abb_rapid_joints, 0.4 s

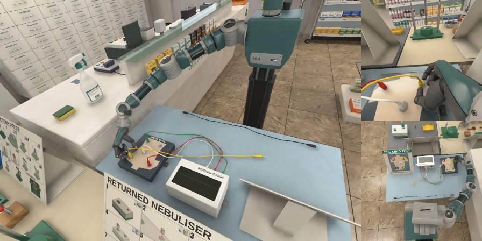R joints 62 48 -76 32 140 -42 -20, 695 -406 47, 15 64 -75, 97 -26 -2, 11, tips 18 29 107, 18 65 107, 7 44 74, -10 41 64, -22 40 58. Torso joints 707. Base. Camera 965 116 669, -61 -45 -66, -51 85 -12
MoveAbsJ [61.8,47.8,-75.6,32.4,140.3,-42.1,-20.3], vmax, fine, tool0;
g_MoveTo 10.6;
Set_thumb [17.6,28.7,106.6];
Set_index [17.9,65.1,107.4];
Set_middle [6.6,43.5,73.7];
Set_ring [-9.9,40.5,64.5];
Set_little [-21.6,39.7,58.1];
Set_torso [707.4];
Set_base [0.0,0.0,0.0];

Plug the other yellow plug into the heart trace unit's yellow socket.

MoveAbsJ [63.0,48.9,-75.4,32.0,139.6,-44.0,-19.8], vmax, fine, tool0;
Set_thumb [17.7,28.6,106.6];
Set_index [17.9,65.2,107.3];
Set_middle [6.6,43.5,73.9];
Set_ring [-9.9,40.4,65.2];
Set_little [-20.6,38.7,59.1];
Set_base [0.0,-0.1,0.0];
